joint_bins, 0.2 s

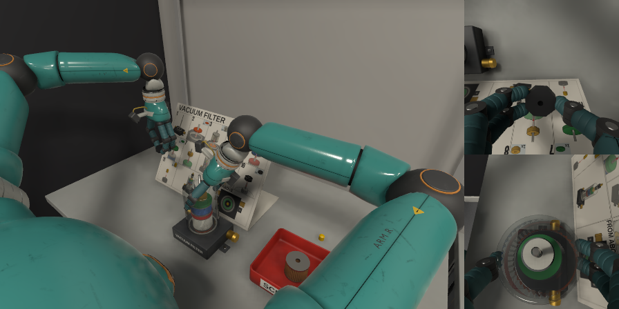R joints 110 52 -69 115 99 -62 91, 414 59 152, 4 52 -85, 100 -5 1, 82, tips 0 -53 145, 12 47 147, -12 46 146. L joints 134 78 -102 97 -65 87 120, 501 272 194, 0 0 -100, 21 98 0, 28, tips 0 22 145, 12 -23 146, -12 -22 146. Torso joints 427. Base. Camera 0 -261 563, 76 43 -50, 49 -87 0

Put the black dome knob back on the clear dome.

126 128 126 129 126 131 128 136 128 128 128 128 128 128 128 128 128 134 112 133 107 135 141 120 26 128 128 128 128 128 128 128 128 128 129 128 128 128
